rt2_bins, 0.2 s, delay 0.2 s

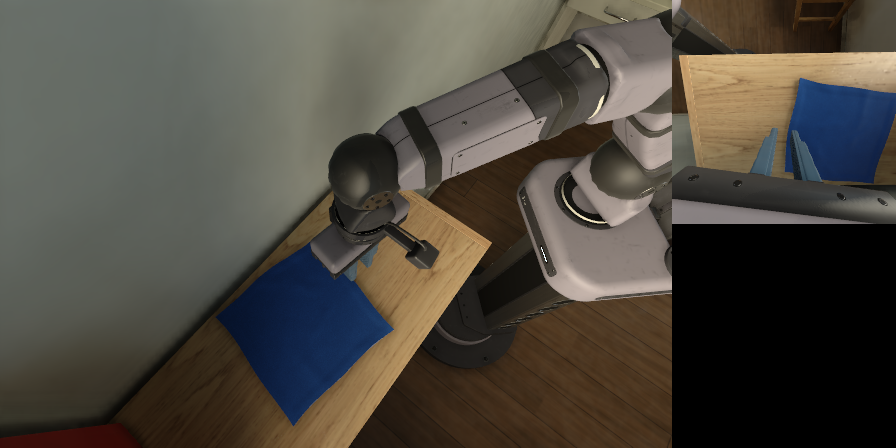R 516 105 1107, -1 0 -100, 81 59 -1, 24. Camera 557 293 1664, -2 -43 -90, -100 9 -2

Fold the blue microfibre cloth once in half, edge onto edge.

0 128 128 128 128 128 128 208
